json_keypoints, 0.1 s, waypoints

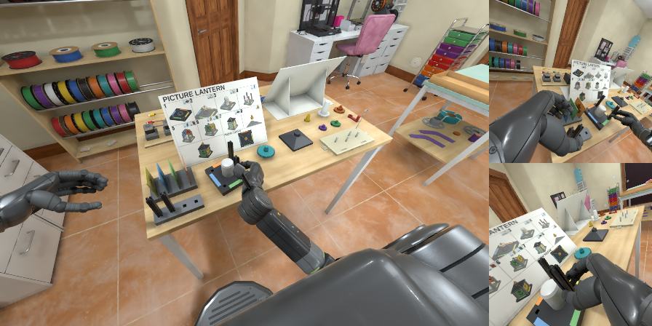R 463 -173 958, 79 32 -53, 39 -92 3, 11, tips 15 32 125, 24 58 126, 6 59 125, -10 43 56, -22 41 51. L 401 197 1111, -7 -82 -57, -100 9 0, 50, tips 15 -14 124, 21 -79 126, 4 -79 125, -12 -80 122, -28 -82 109. Base. Head -23 48. Camera 63 -28 1466, 62 -26 -75, -38 -92 0
{"right": {"points": [368.2, -210.5, 1021.2, 456.9, -158.2, 957.6, 468.9, -186.9, 958.5], "thumb": [15.2, 32.2, 124.9], "index": [24.0, 57.7, 126.0], "middle": [6.4, 58.8, 124.8], "ring": [-10.0, 43.3, 55.6], "little": [-21.7, 41.4, 50.7]}, "left": {"points": [409.5, 295.1, 1179.4, 365.9, 200.0, 1111.1, 435.5, 193.6, 1111.2], "thumb": [15.0, -14.5, 124.3], "index": [21.0, -79.3, 125.6], "middle": [4.1, -79.5, 125.4], "ring": [-12.4, -80.2, 121.6], "little": [-27.6, -82.3, 108.9]}, "base": [0.0, 0.0, 0.000], "head": [-0.393, 0.840]}

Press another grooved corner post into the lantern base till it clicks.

{"right": {"points": [378.2, -221.0, 1015.1, 476.0, -190.2, 951.9, 480.5, -209.7, 952.6], "thumb": [17.2, 46.8, 120.6], "index": [22.5, 49.5, 123.2], "middle": [5.6, 54.2, 123.0], "ring": [-10.3, 42.7, 55.7], "little": [-21.3, 41.4, 50.7]}, "left": {"points": [409.6, 294.9, 1179.1, 366.3, 199.5, 1111.0, 435.9, 193.6, 1110.9], "thumb": [15.2, -14.4, 124.3], "index": [21.0, -78.9, 125.6], "middle": [4.1, -80.8, 125.3], "little": [-27.6, -82.9, 109.0]}, "base": [0.2, -0.5, 0.000], "head": [-0.393, 0.836]}
